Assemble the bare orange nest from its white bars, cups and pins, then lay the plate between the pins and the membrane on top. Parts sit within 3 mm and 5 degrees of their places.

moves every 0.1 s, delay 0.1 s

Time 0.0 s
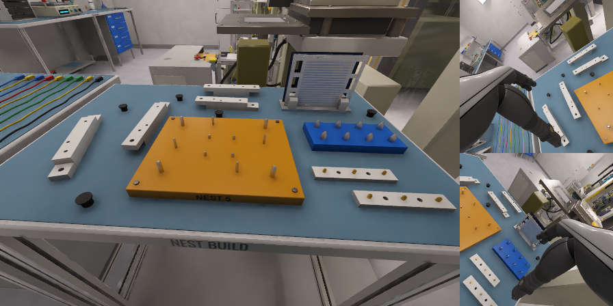C540 R564492304500600500484500599096t515488623i521606624m504606625e615497265 L454477310500600500516500401096t515512623i521394624m504394625e419482255 E491540

hold
R500498499 L500498499
R500493498e500494498 L500493498e501494498
R500487498e500488496 L501487498e503488496
R501482497501500500500e500483495 L501481497501500500500e504484495
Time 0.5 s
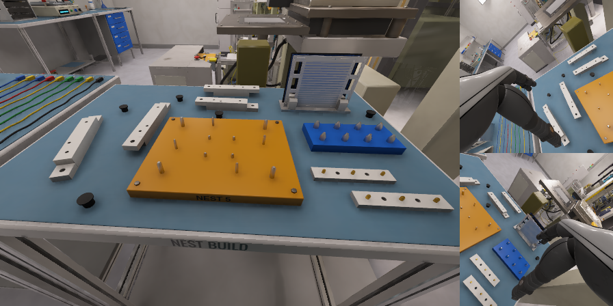C541 R564492305500600500484500599096t515488623i521606624m504606625e614497266 L454476310500600500516500401096t515512623i521394624m504394625e420482255 E491540

R501479498e498481496 L500478498e506481495
R500474499e496478498 L500474499e510479495
R500472500e494476498 L500472499e513477495
R500475500e496478497 L500475499e510479495
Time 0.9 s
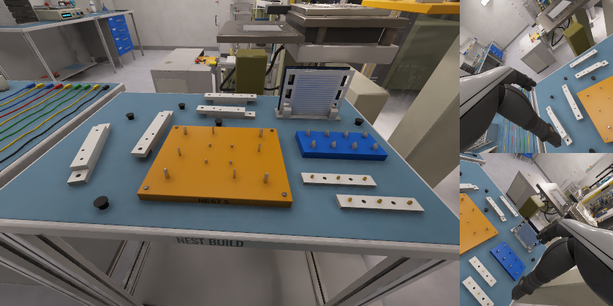C540 R563491309500600501484499599096t515488623i521606624m504606625e612498270 L453475315500600501516501401096t515512623i521394624m504394625e424482258 E491540

R500479500e498480496 L500478500e507480495
R499478500e498479496 L500478501e508480495
R500477500e497479496 L501477500e509479495
R500478500e498479496 L500478500e508479495
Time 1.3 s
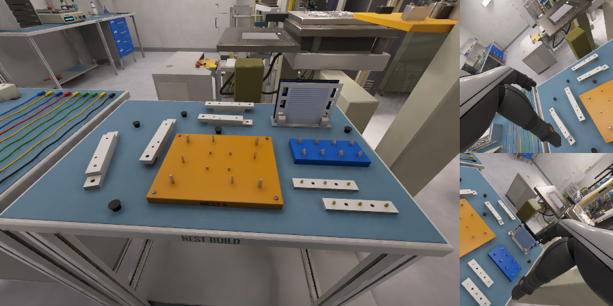C540 R562491314500600501484499599096t515488623i521606624m504606625e610500273 L452475320500600501516501401096t515512623i521394624m504394625e426484262 E491540

R500477500e497479497 L500477501e510479494
R500477501e497479497 L500477501e510478494
R500478500e497480497 L500479501e509479495
R500480501e498481497 L500480501e508480495
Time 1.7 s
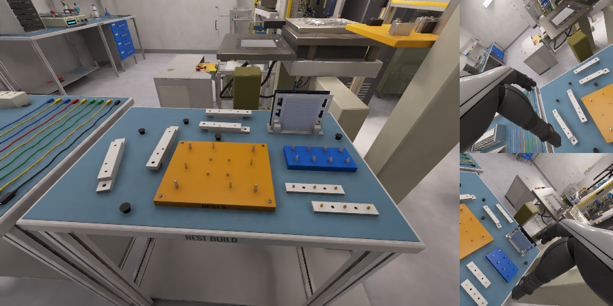C540 R562492320500600501484499599096t515488623i521606624m504606625e607499278 L451476326500600501516501401096t515512623i521394624m504394625e430484264 E491540

R500479501e497480497 L500479501e509479494
R500478501e497479497 L500477501e512477493
R500478501e497479497 L500478501e512477493
R500480501e497481497 L500481501e510479494
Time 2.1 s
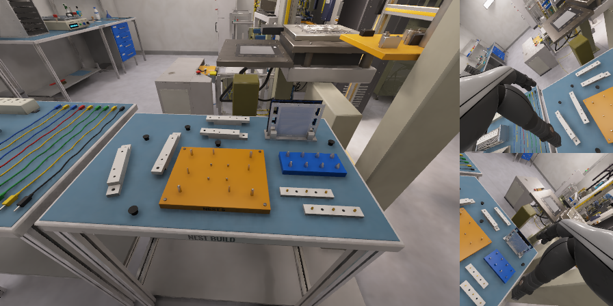C540 R561492325500600501484499599096t515488623i521606624m504606625e606501281 L451476330500600500516500401096t515512623i521394624m504394625e433485267 E491540

R499482502e497482498 L499482502e512480494
R499484502e498484498 L500484503e510482496
R500489501500500500500e501486498 L500489502500500500500e501487500
R500495501e501492499 L500495502e498494503
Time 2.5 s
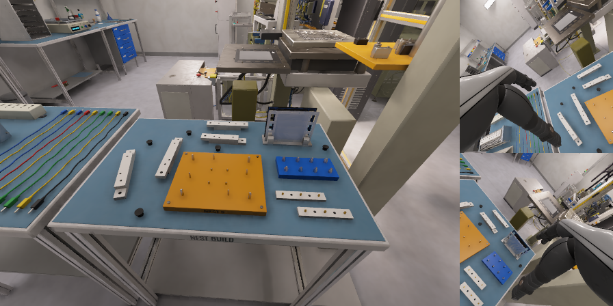C540 R560494330500600500484500599096t515488623i521606624m504606625e604502284 L450478336500600500516500401096t515512623i521394624m504394625e437485269 E491540

Le500499503
R500500502
hold
R500498499500500500500 L500498498500500500500
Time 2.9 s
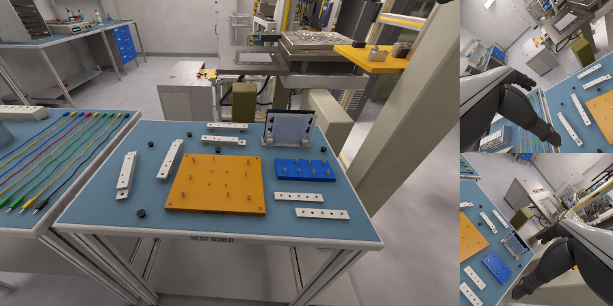C541 R560495331500600500484500599096t515488623i521606624m504606625e604503284 L450480337500600500516500401096t515512623i521394624m504394625e437487270 E491540

hold
B501502497
B504508487
B510516473
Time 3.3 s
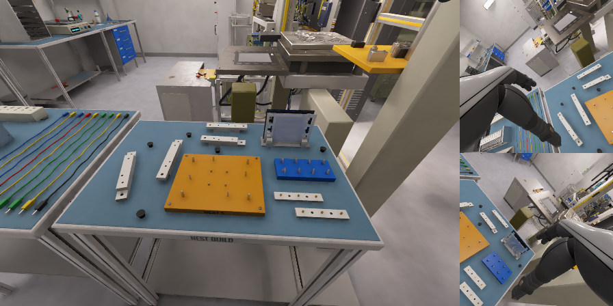C540 R560495331500600500484500599096t515488623i521606624m504606625e603502285 L450479336500600500516500401096t515512623i521394624m504394625e436486270 E491540

B515524460
B519530449
B523536440
B526540433
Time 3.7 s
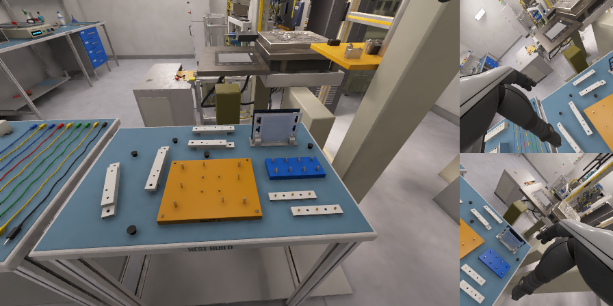C540 R560495331500600500484500599096t515488623i521606624m504606625e604503286 L450479336500600500516500401096t515512623i521394624m504394625e437486267 E491540

B527541429
B528541428
B527541429
B525539433
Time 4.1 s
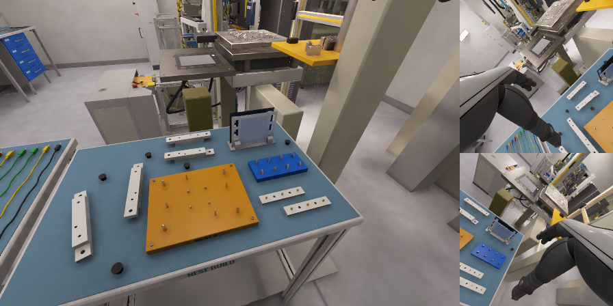C540 R560495331500600500484500599096t515488623i521606624m504606625e604503286 L450479336500600500516500401096t515512623i521394624m504394625e438486267 E491540

B522534441
B519529451
B514522462
B509514475
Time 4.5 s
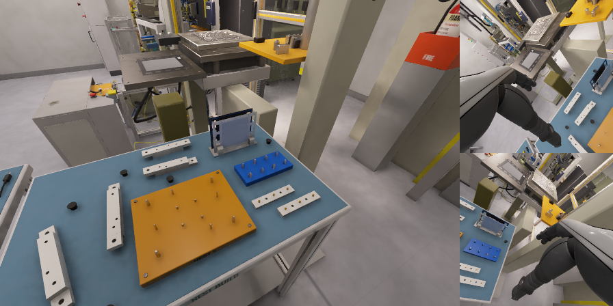C541 R560495331500600500484500599096t515488623i521606624m504606625e604502284 L450479336500600500516500401096t515512623i521394624m504394625e437486269 E491540

B504506489
hold
hold
hold
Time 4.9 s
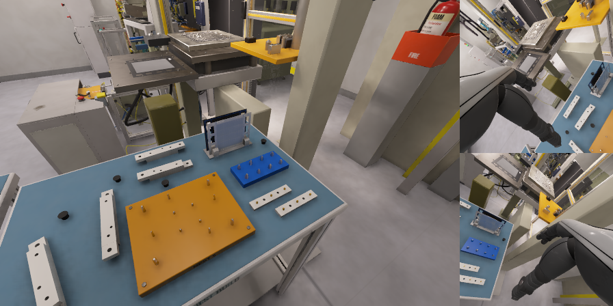C540 R560495331500600500484500599096t515488623i521606624m504606625e604502284 L450479336500600500516500401096t515512623i521394624m504394625e437486270 E491540

hold
E501500
E515505
E542515
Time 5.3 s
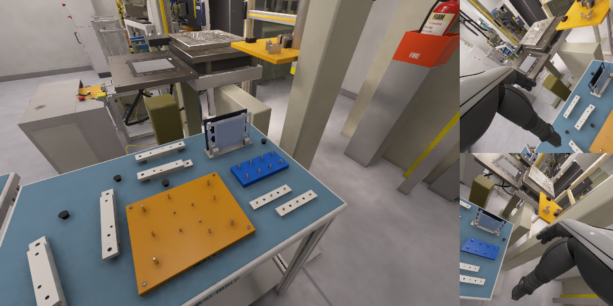C541 R560495330500600500485500599096t515488623i521606624m504606625e604502284 L450479337500600500515500401096t515512623i521394624m504394625e437486270 E491540

E572526
E590532
E587531
E562522
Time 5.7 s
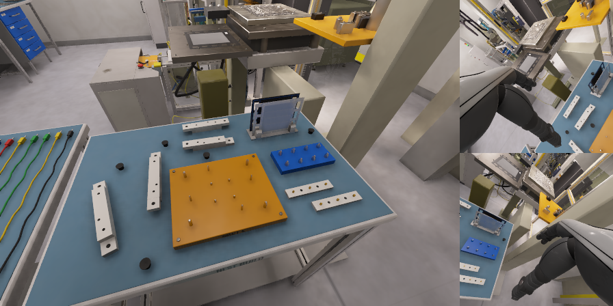C548 R593492306500600500519500598096t515488623i521606624m504606625e618499248 L491476349500600500481500402096t515512623i521394624m504394625e456483291 E511548

hold
hold
hold
hold
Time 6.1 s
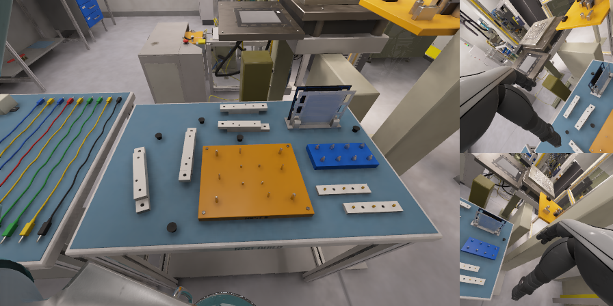C550 R601491296500600500530500595096t515488623i521606624m504606625e620499235 L505475350500600500470500405096t515512623i521394624m504394625e464482297 E518550

hold
hold
hold
hold
Ri501500500
Ri502500500m501500500
Ri502500500m502500500
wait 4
R496517501500497500500t500501500i500497501m500499500e507507492
R491536503500495500500t500506501i500490501m500493500e514514483
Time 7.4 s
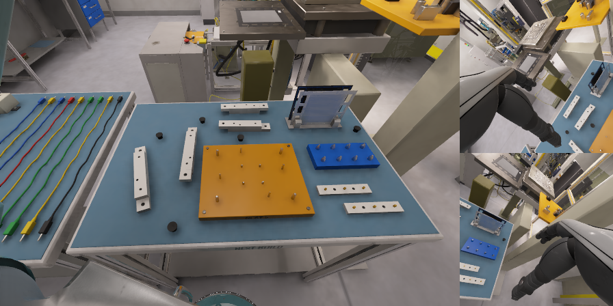C550 R601491296500600500530500595096t515488623i523605624m506606625e621500233 L505475350500600500470500405096t515512623i521394624m504394625e464482296 E518550

R487552506500494500500t500511501i500486501m500488500e517521481
R483561508500494501500t500515501i501488500m500488500e516527487
R481567508500494501500t500513500i501490500m500488500e515531489
R483569507500494501500t500512500i500489500m500488500
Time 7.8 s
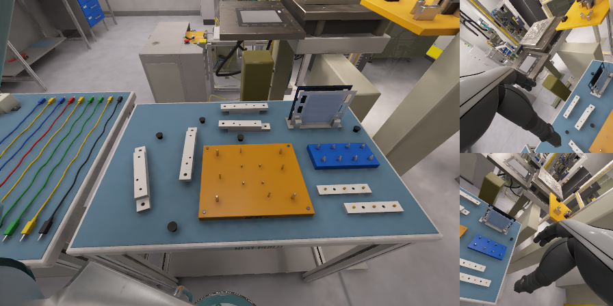C550 R596511298501600500523500597079t515499624i524591626m506595625e626507228 L505475350500600500470500405096t515512623i521394624m504394625e464482297 E518550

R484569508500493501500t500513500i500489500m501488500
R484568509500494500500t500512500i500489500m501488500
R482568510500494500500t500511500i500495500m500488500
R481568511500494501500t500502500i500494500m500495500
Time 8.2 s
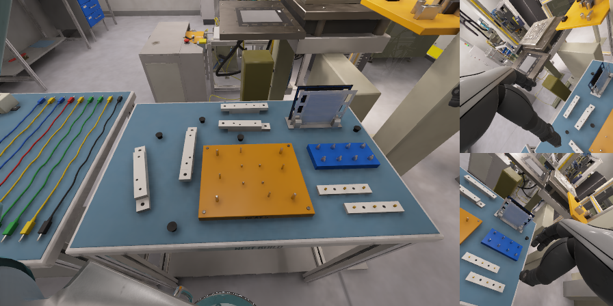C550 R587544302501600500513500599046t515516624i524576626m507578625e630522226 L505475350500600500470500405096t515512623i521394624m504394625e464482296 E518550

R482567511500494501500t500502500m500496500
R483567510501494500500t500499500i500499500m500499500
R484568508501494500500t500509499i499496499m500494499
R485566507501494500500t500502500i500499500m500499500e497526508
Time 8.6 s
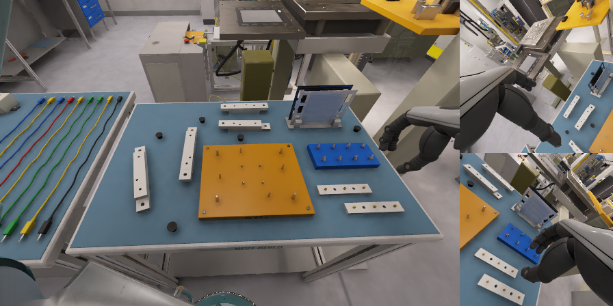C550 R580573306500600500504500600039t515519624i524573626m507573625e630534230 L505475350500600500470500405096t515512623i521394624m504394625e464482296 E518550

R489557505500495500500t500505499i500496499m500497499e497521506
R493543503500496500500t500498500i500501500m500502500
R497524502i500501500
hold
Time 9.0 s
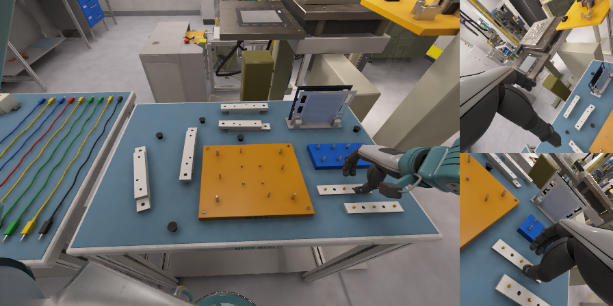C550 R575596308500600500497500600033t515523624i524570625m507571625e629542232 L505476350500600500470500405096t515512623i521394624m504394625e464483297 E518550

hold
hold
R500500500
R500501500
R500508499
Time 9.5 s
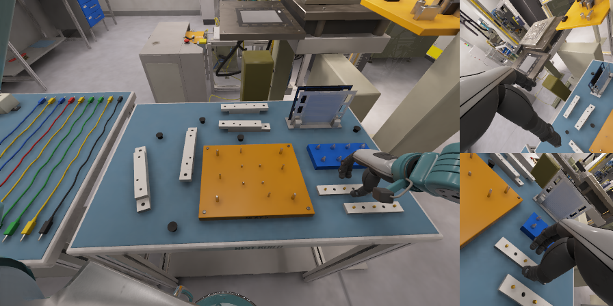C550 R575596308500600500497500600035t515522624i524571625m507572625e629542232 L505475350500600500470500405096t515512623i521394624m504394625e464482297 E518550

R499515498
R499516498
R500512499
R500507500501500500500
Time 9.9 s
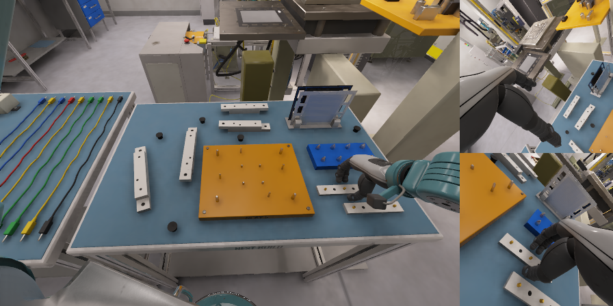C550 R575602307500600500497500600035t515522624i524571625m507572625e629545232 L505475350500600500470500405096t515512623i521394624m504394625e464482297 E518550

hold
hold
Rt500502500i500498500m500498500
Rt500505500i500496500m500496500
Ri500496500
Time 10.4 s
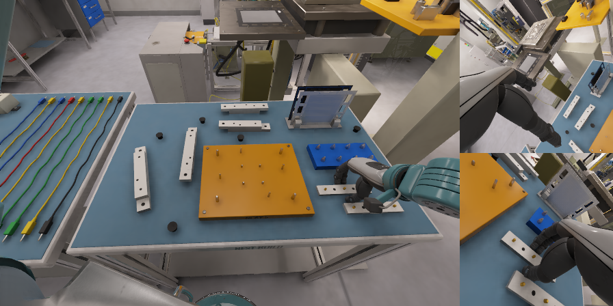C550 R575603308500600501497499600035t515522624i524571625m507572625e629546232 L505475350500600500470500405096t515512623i521394624m504394625e464483297 E518550

Ri500496500m500496500
Rt500504500i500496500m500496500
Rt500504500i500495500m500496500
Rt500504500i500495500m500496500
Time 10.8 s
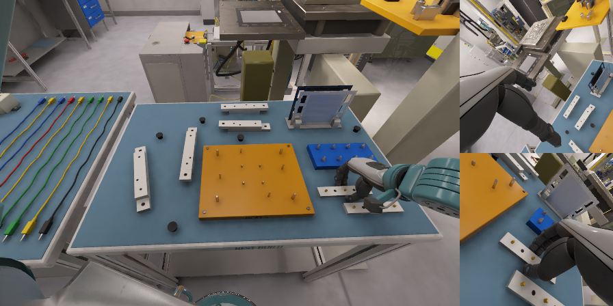C550 R575603307500600501497499600026t515525624i524566625m507567625e629545232 L505475350500600500470500405096t515512623i521394624m504394625e464483297 E518550

Rt500501500i500499500m500501500
Rt500505499i500499499m500499499
Rt500508498i499498499m500498499
hold
Rt501508498i499496499m500497499
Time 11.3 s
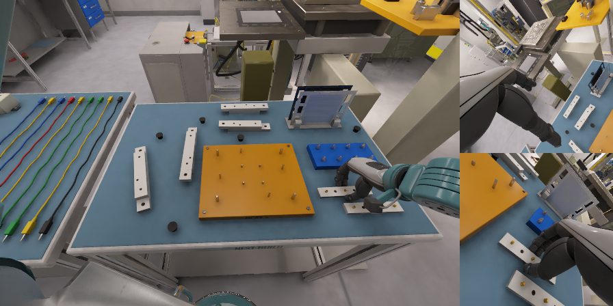C550 R575603307500600501497499600022t515527624i523564625m507565625e629545232 L505475350500600500470500405096t515512623i521394624m504394625e464483297 E518550

Ri500496499
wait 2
R500499500
R500498500
R499495500
R499492500
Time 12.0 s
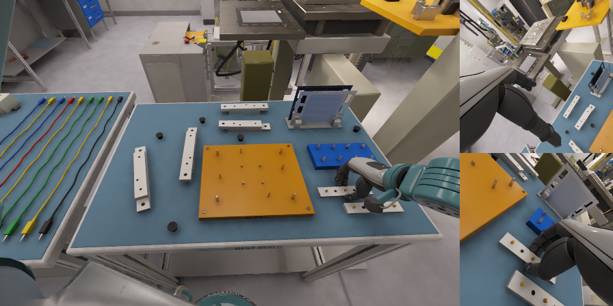C550 R575602307500600501497499600022t515527624i524564625m507565625e629545232 L505475350500600500470500405096t515512623i521394624m504394625e464482297 E518550

R499489500
R500487500
R500491501
R500497500
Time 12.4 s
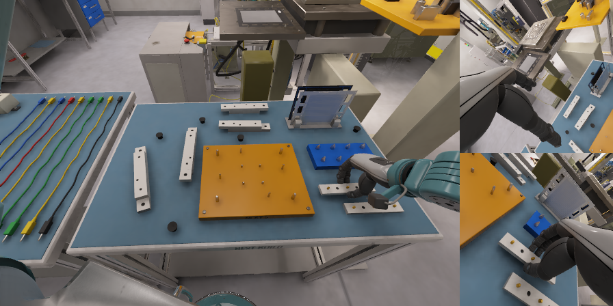C550 R575598308500600501497499600022t515527624i524564625m507565625e629543232 L505475350500600500470500405096t515512623i521394624m504394625e464482297 E518550

hold
hold
R490492503
R478483506
R462480512e484493538
